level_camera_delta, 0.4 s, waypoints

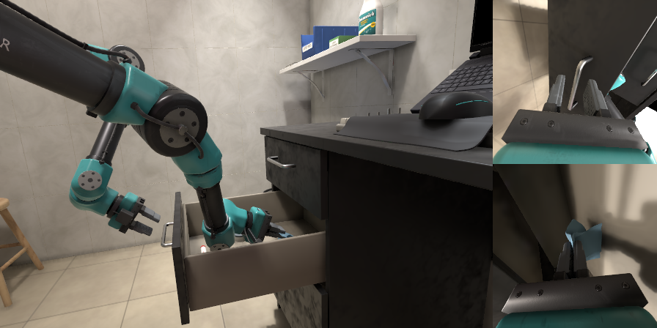R 76 368 762, 89 41 22, -40 91 -9, 3. L -294 305 729, 77 61 18, 59 -80 14, 34. Camera 428, -1 20 98, 100 6 0

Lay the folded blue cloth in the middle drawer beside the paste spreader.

R455521489494500525497 L500500500
